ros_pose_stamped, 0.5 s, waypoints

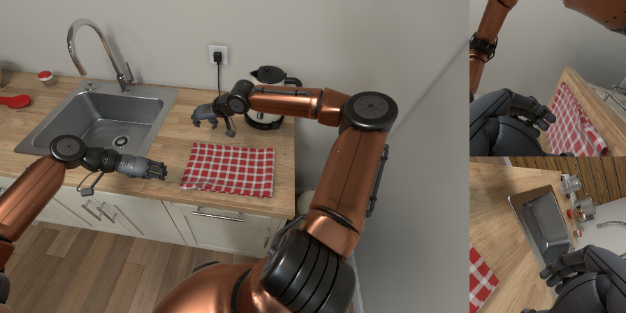R 550 -288 148, 30 -13 -94, 69 71 13, 39, tips 13 14 104, 18 65 105, 4 65 105, -11 65 102. L 465 -60 135, 4 -41 -91, 68 68 -28, 39, tips 13 -14 104, 18 -65 105, 4 -65 105, -11 -65 102. Head -36 52. Camera 41 -44 688, 50 -36 -79, -59 -81 0
right_pose: {position: {x: 0.5505, y: -0.2885, z: 0.1485}, orientation: {x: 0.382, y: 0.909, z: -0.001, w: 0.168}}
right_gripper: {position: 0.0388}
right_thumb: {thumb_x: 0.0127, thumb_y: 0.0138, thumb_z: 0.1042}
right_index: {index_x: 0.0176, index_y: 0.0651, index_z: 0.1054}
right_middle: {middle_x: 0.0036, middle_y: 0.0652, middle_z: 0.1053}
right_ring: {ring_x: -0.0106, ring_y: 0.0650, ring_z: 0.1020}
left_pose: {position: {x: 0.4655, y: -0.0597, z: 0.1349}, orientation: {x: 0.351, y: 0.912, z: -0.191, w: 0.093}}
left_gripper: {position: 0.0386}
left_thumb: {thumb_x: 0.0127, thumb_y: -0.0135, thumb_z: 0.1041}
left_index: {index_x: 0.0175, index_y: -0.0645, index_z: 0.1055}
left_middle: {middle_x: 0.0036, middle_y: -0.0650, middle_z: 0.1050}
left_ring: {ring_x: -0.0107, ring_y: -0.0652, ring_z: 0.1020}
head: {pan: -0.626, tilt: 0.910}

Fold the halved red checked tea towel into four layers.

right_pose: {position: {x: 0.4700, y: -0.3325, z: 0.2064}, orientation: {x: 0.388, y: 0.902, z: 0.044, w: 0.184}}
right_gripper: {position: 0.0387}
right_thumb: {thumb_x: 0.0126, thumb_y: 0.0134, thumb_z: 0.1042}
right_index: {index_x: 0.0177, index_y: 0.0651, index_z: 0.1054}
right_middle: {middle_x: 0.0035, middle_y: 0.0657, middle_z: 0.1050}
right_ring: {ring_x: -0.0104, ring_y: 0.0649, ring_z: 0.1022}
left_pose: {position: {x: 0.4663, y: -0.0071, z: 0.1747}, orientation: {x: 0.357, y: 0.914, z: -0.159, w: 0.106}}
left_thumb: {thumb_x: 0.0126, thumb_y: -0.0137, thumb_z: 0.1042}
left_middle: {middle_x: 0.0033, middle_y: -0.0646, middle_z: 0.1047}
left_ring: {ring_x: -0.0102, ring_y: -0.0649, ring_z: 0.1017}
